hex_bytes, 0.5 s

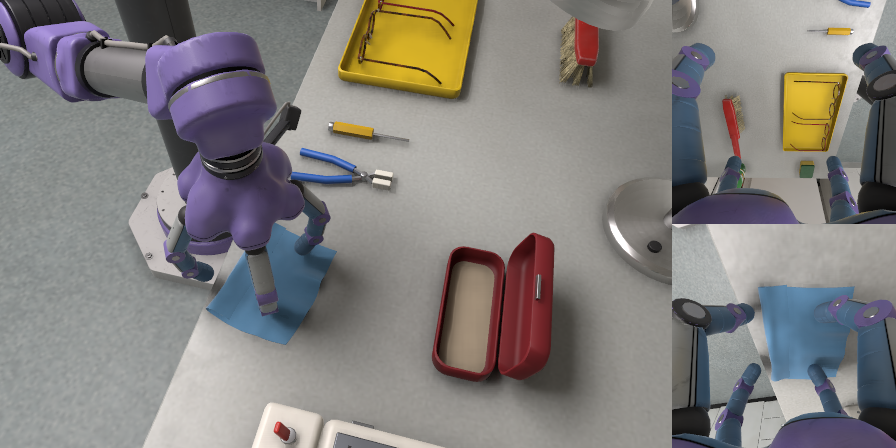R -102 595 383, 0 100 1, 31 1 -95, 103, tips 0 -60 179, 61 0 179, 0 63 179, -61 0 179. L 193 324 685, 0 100 0, -85 0 -53, 195, tips 0 110 179, 110 0 179, 0 -110 179, -110 0 179. Camera 622, 0 81 59, 100 0 0

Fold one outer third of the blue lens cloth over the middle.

85E8987D668595E74D7A28008008008008008008008008008008008008007FF800800800800000800800800800800800800800800800800800
